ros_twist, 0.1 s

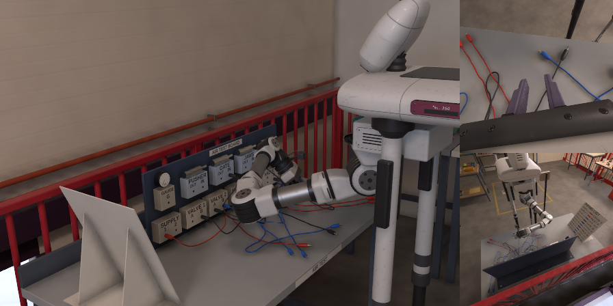R 559 -220 114, -58 -27 -77, -42 91 -1, 28. Base. Camera -361 1349 824, 61 -74 -29, -78 -62 -4

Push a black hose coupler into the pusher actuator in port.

twist: {linear: {x: -0.127, y: 0.052, z: -0.084}, angular: {x: 0.00, y: 0.01, z: -1.35}}
gripper: {position: 0.028}
cmd_vel: {linear: {x: 0.000, y: 0.000}, angular: {z: 0.00}}
